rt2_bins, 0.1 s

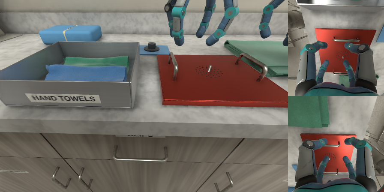R 415 -280 109, 0 0 -100, -70 71 0, 60, tips 0 -37 123, 37 0 123, 0 36 123, -37 0 123. L 416 -90 110, 0 0 -100, 71 71 0, 60, tips 0 37 123, 37 0 123, 0 -37 123, -37 0 123. Base. Head 0 39. Camera 161 -1 166, 78 0 -63, 0 -100 0

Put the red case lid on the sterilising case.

0 135 132 121 128 128 126 133 128 128 128 128 128 128 128 128 128 128 128 128 136 132 121 128 128 127 133 128 128 128 128 128 128 128 128 128 128 128 128 128 128 128 128 128
